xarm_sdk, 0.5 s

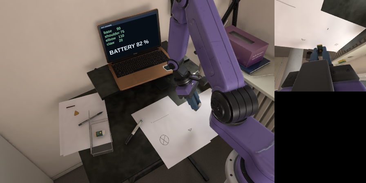R 336 -103 85, -40 -24 -89, 51 -86 0, 18. Camera -29 309 737, 63 -27 -73, -48 -87 -9
arm.set_servo_cartesian([336.4, -102.7, 85.0, 179.8, 27.7, 30.3])
arm.set_gripper_position(163)

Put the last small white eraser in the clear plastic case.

arm.set_servo_cartesian([359.1, -5.5, 88.8, 179.9, 8.9, 41.6])
arm.set_gripper_position(109)
